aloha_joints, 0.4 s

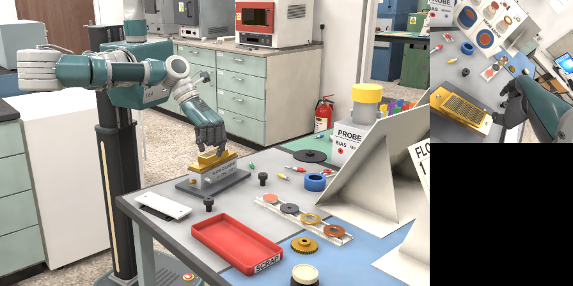R joints 118 65 -115 131 -118 71 -104, 478 -193 131, 0 0 -100, 100 -9 0, 26, tips 15 19 124, 15 75 125, 6 43 74, -10 40 66, -21 39 60. Torso joints 656. Base. Camera 1084 -1032 524, -54 77 -34, 82 57 -2
[2.052, 1.140, -2.008, 2.280, -2.055, 1.242, -1.813, 0.27, 0.015, 0.019, 0.124, 0.015, 0.075, 0.125, 0.006, 0.043, 0.074, -0.010, 0.040, 0.066, -0.021, 0.039, 0.060, 0.656, 0.000, 0.000, 0.000]

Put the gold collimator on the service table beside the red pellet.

[2.073, 0.988, -1.977, 2.385, -2.028, 1.338, -1.585, 0.27, 0.015, 0.019, 0.124, 0.015, 0.074, 0.125, 0.007, 0.043, 0.074, -0.010, 0.040, 0.066, -0.021, 0.040, 0.059, 0.655, 0.000, 0.000, 0.000]
